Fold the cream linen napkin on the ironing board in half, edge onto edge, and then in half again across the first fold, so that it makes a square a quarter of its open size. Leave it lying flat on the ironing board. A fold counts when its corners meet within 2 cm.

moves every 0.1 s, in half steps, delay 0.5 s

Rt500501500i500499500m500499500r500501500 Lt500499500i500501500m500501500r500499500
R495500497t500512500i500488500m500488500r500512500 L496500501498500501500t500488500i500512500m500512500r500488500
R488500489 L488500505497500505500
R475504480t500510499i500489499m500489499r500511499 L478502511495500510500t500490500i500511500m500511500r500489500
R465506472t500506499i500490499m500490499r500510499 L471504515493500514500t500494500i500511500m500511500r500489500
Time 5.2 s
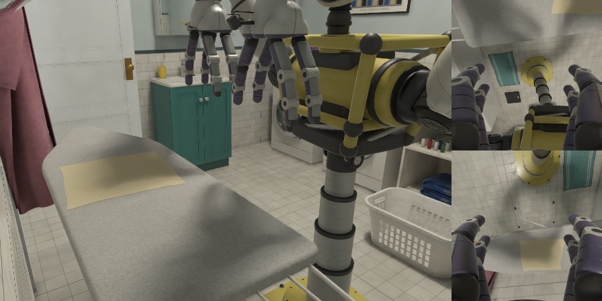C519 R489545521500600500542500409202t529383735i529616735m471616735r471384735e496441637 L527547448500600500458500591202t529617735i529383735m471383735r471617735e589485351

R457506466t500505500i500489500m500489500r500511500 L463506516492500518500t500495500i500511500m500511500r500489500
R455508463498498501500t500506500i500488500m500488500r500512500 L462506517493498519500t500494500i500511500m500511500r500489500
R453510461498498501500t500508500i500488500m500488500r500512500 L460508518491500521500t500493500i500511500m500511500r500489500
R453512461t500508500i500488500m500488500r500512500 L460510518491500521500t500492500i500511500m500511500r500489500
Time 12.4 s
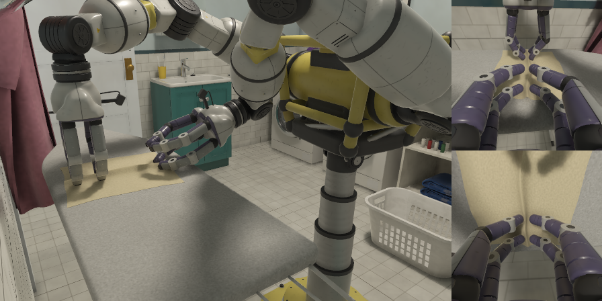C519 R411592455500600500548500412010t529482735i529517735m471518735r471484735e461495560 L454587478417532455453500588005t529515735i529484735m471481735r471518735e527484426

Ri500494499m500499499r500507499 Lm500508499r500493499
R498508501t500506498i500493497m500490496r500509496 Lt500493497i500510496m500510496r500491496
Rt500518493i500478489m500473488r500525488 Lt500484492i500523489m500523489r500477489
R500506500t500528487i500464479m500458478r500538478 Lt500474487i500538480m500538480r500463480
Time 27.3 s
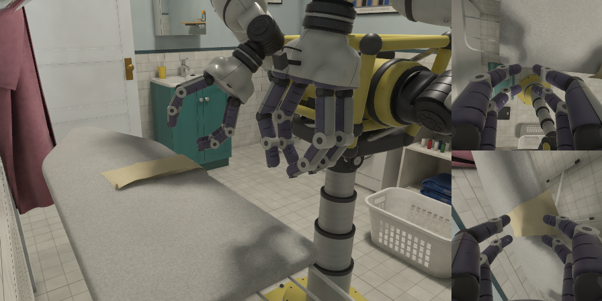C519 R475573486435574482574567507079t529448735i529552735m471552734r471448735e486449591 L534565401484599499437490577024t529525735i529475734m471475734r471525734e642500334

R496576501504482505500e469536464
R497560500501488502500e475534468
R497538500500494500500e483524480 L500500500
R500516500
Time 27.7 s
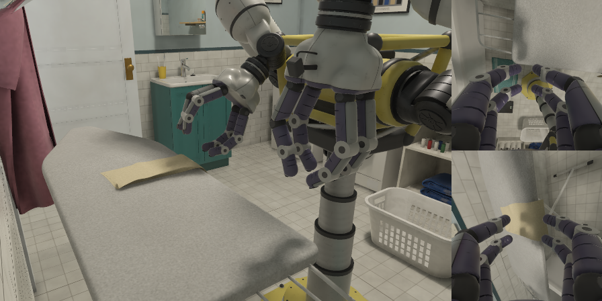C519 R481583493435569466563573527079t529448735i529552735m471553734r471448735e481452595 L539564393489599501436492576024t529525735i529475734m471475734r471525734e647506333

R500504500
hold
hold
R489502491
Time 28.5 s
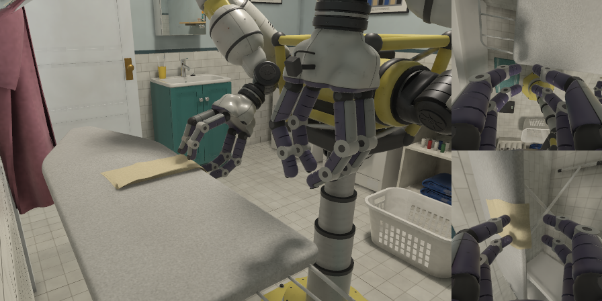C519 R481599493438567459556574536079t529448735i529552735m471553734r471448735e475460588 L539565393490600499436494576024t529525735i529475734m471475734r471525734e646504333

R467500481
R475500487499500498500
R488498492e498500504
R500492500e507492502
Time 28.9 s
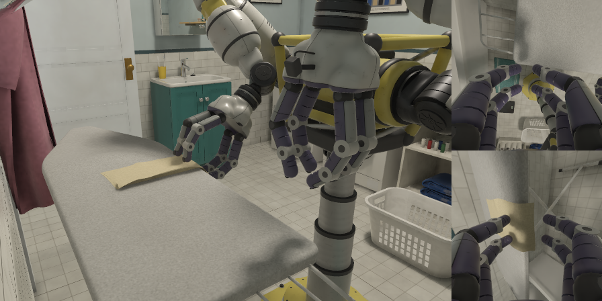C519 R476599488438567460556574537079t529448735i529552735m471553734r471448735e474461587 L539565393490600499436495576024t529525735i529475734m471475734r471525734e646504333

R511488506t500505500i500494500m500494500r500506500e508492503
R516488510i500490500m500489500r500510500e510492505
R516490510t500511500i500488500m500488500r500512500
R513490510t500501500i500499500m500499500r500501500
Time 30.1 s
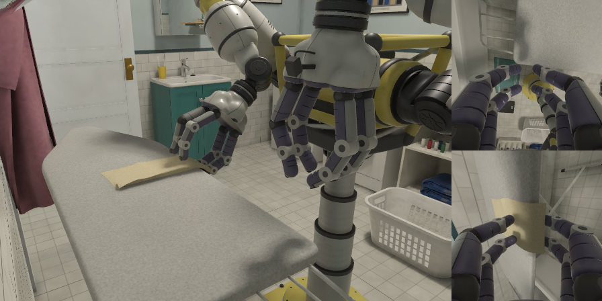C519 R474595487438567460556574537051t529461733i529538733m471538733r471463732e475459591 L539565393490600499436494576024t529525735i529475734m471475734r471525734e646504333

R507492505t500509497i500486495m500486495r500513495
R507496505t500505500i500494500m500495500r500505500
R505502503i500497501m500498501r500507501
R505506503t500501501i500500502m500500502r500499502
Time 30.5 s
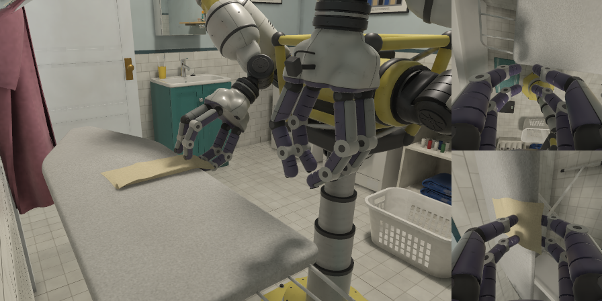C519 R476594488438567460556574537034t529470734i529529735m471530735r471470735e476458592 L539565393490600499436494576024t529525735i529475734m471475734r471525734e646504333

R505506503t500504501i500498501m500497501r500503501
R505506503t500508497i500488496m500488496r500511496
R505508503t500519492i500472487m500473488r500527488
Rt500505499i500493498m500494498r500506498
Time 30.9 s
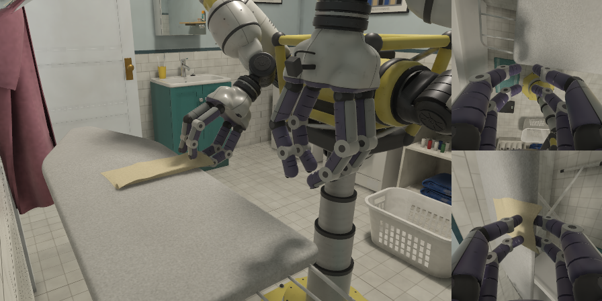C519 R477592489438567460556574537013t529479734i529518733m471519733r471481733e477456593 L539565393490600499436494576024t529525735i529475734m471475734r471525734e646504333

Rt500497502i500503502m500503502r500497502
Rt500502500i500496499m500495499r500505499
Rt500512494i500482492m500482492r500519492
Rt500523489i500468483m500467483r500533483
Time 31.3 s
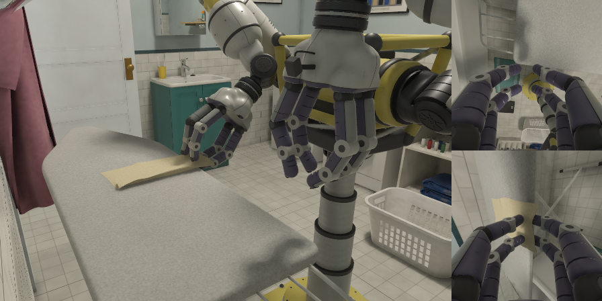C519 R478594490438567460557574537001t529485733i529512733m471513733r471487733e477457591 L539565393490600499436495576024t529525735i529475734m471475734r471525734e646504333

Rt500527486i500461478m500461478r500539478
Rt500527486
hold
hold
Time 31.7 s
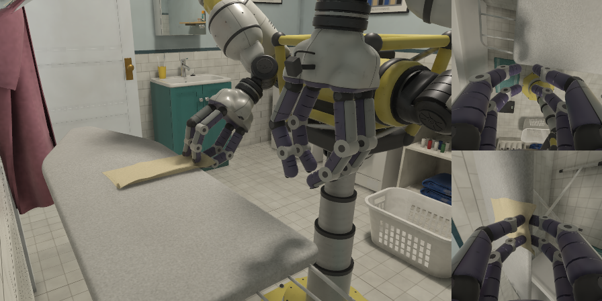C519 R479594490438567460556574537000t529485734i529511733m471513733r471487733e477457591 L539565393490600499436495576024t529525735i529475734m471475734r471525734e646504333

hold
hold
hold
hold
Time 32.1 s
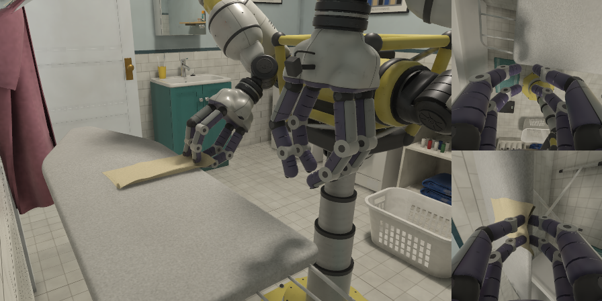C519 R479594490438567460556574537000t529486733i529510733m471513733r471488733e477457591 L539565393490600499436495576024t529525735i529475734m471475734r471525734e646504333

hold
hold
hold
hold
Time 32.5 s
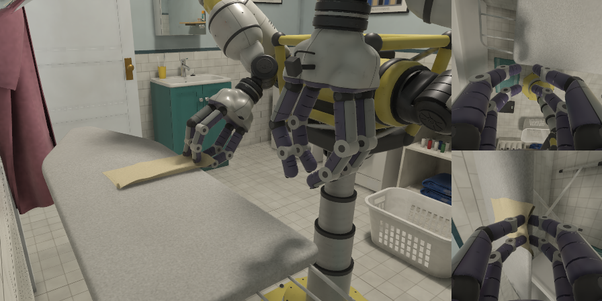C519 R479594490438567460556574537000t529486733i529510733m471513733r471488733e477457591 L539565393490600499436495576024t529525735i529475734m471475734r471525734e646504333

R500498500
R496490498502500496500
R490476495506500489500
R484460490511500482500e508480564
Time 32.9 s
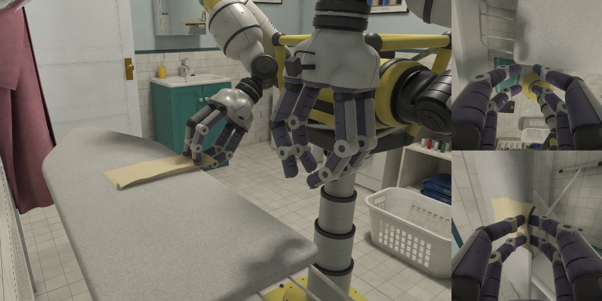C519 R479594490438567460556574537000t529486733i529510733m471513733r471488733e477457591 L539565393490600499436495576024t529525735i529475734m471475734r471525734e646504333

R478448487516500476500
R470440481518498472500
R462440474518498469500r500539478
R457446471518498469500
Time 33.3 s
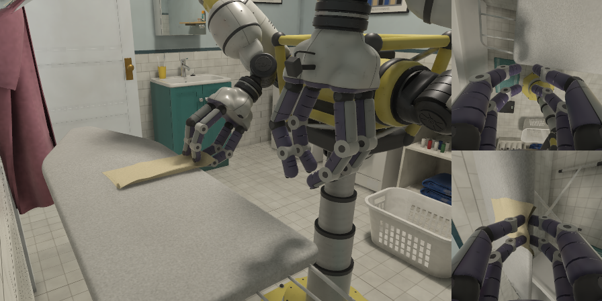C519 R478593490439569461558573538000t529486733i529510733m471513733r471488733e477457592 L539565393490600499436494576024t529525735i529475734m471475734r471525734e646504333

R453448467518498469500
R449456465519498470500
R446466465518498472500
R442474460519498473500
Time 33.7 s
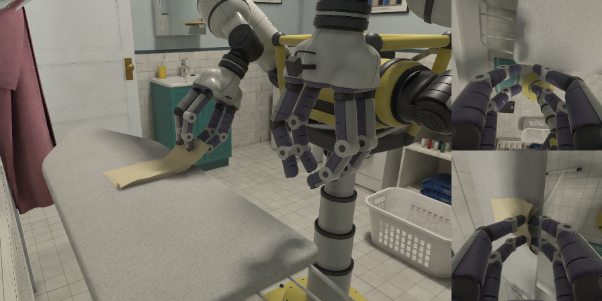C519 R472581486455585472570553547000t529486733i529511733m471513733r471488733e476455609 L539565393490600499436494576024t529525735i529475734m471475734r471525734e646504333

R439484460519498473500
R434494457520498475500e477550415
R432504455517498477500e483550407
R437512454517498480500m500460478
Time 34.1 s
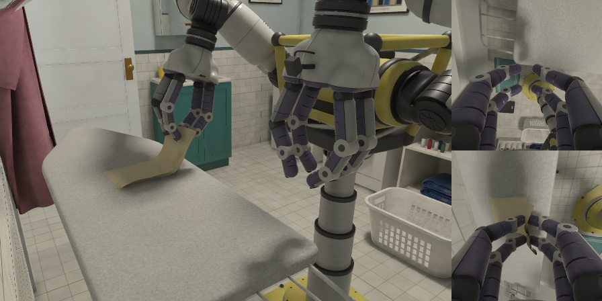C519 R463571480477596485579527555000t529486733i529511733m471513733r471488733e467465607 L539565393490600499436495576024t529525735i529475734m471475734r471525734e645504333

R437522457517498483500
R442538460514498485500
R447548463512498490500
R455556470510498494500r500538479
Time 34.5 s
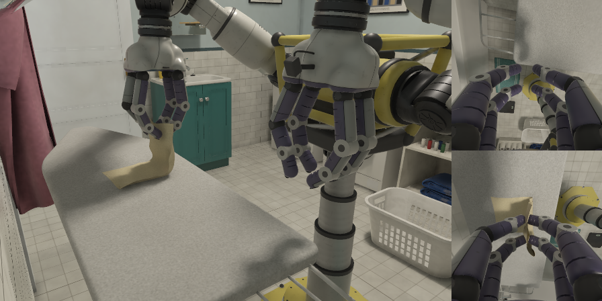C519 R452568472497600497581504559000t529486733i529511733m471513733r471488732e462474594 L539565393491600499436495576024t529525735i529475734m471475734r471525734e645504333

R462560474507498496500
R470554481506500500500
R478544487504500502500
R489534491
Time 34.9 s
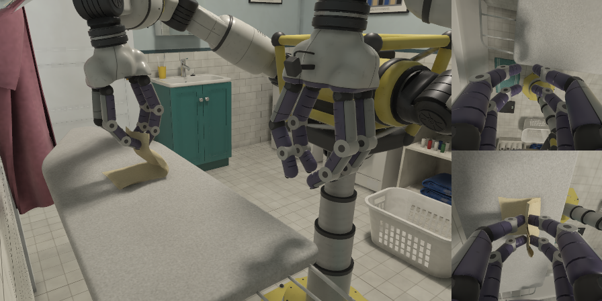C519 R438574463516598510578481560000t529486733i529511733m471513733r471489732e459493567 L539565393491600499436495576024t529525735i529475734m471475734r471525734e645504333

R493526495
R496514498
hold
hold
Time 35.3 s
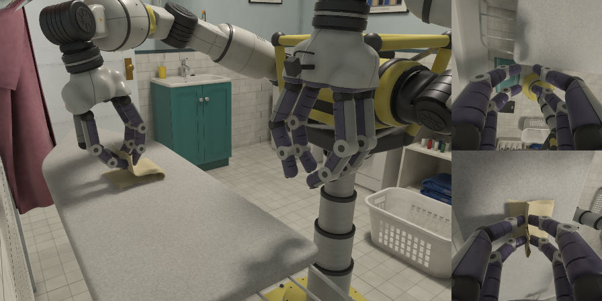C519 R432585459521597515576475559000t529486733i529511733m471514733r471489732e460504555 L539565393491600499436495576024t529525735i529475734m471475734r471525734e645504333

hold
hold
hold
hold
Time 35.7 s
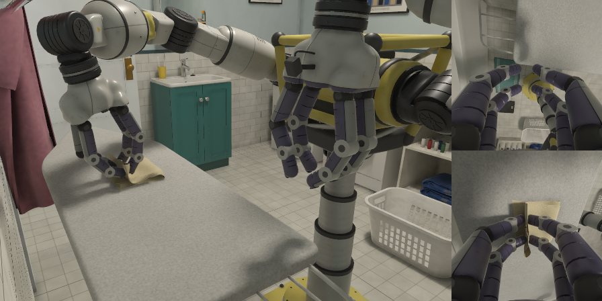C519 R431588458519597515577476559000t529486733i529511733m471513733r471489732e460506554 L539565393490600499436495576024t529525735i529475734m471475734r471525734e646504333

hold
hold
hold
hold
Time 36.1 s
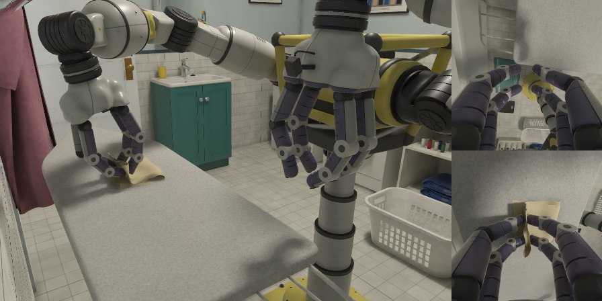C519 R431588458519597515577476559000t529486733i529511733m471513733r471489732e460506555 L539565393490600499436495576024t529525735i529475734m471475734r471525734e646504333

hold
hold
hold
hold
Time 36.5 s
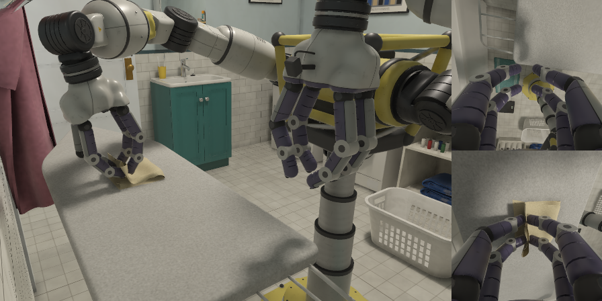C519 R431588458519597515577476559000t529486733i529511733m471513733r471489732e460506555 L539565393490600499436495576024t529525735i529475734m471475734r471525734e646504333

hold
hold
hold
hold
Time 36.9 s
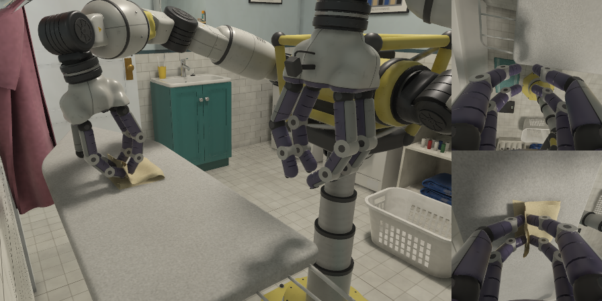C519 R431588458519597515577476559000t529486733i529511733m471513733r471489732e460506555 L539565393490600499436495576024t529525735i529475734m471475734r471525734e646504333

hold
hold
hold
hold
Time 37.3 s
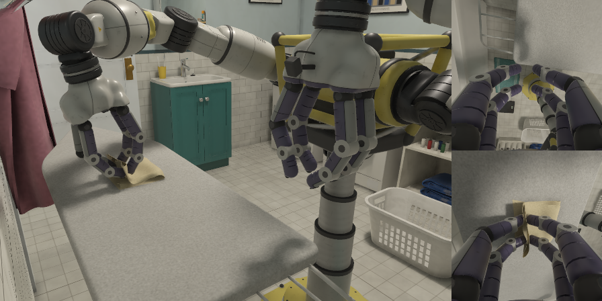C519 R431588458519597515577476559000t529486733i529511733m471513733r471489732e460506555 L539565393490600499436495576024t529525735i529475734m471475734r471525734e646504333

hold
hold
hold
hold
